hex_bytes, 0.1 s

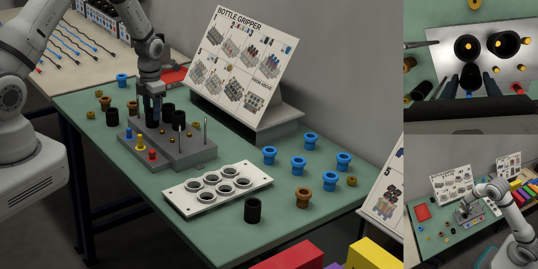R -155 815 1557, 0 100 0, 56 0 -83, 51. Base. Camera 1731, 0 50 87, 100 -1 0

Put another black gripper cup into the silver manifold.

7D77E26FC8008008008A0800800800
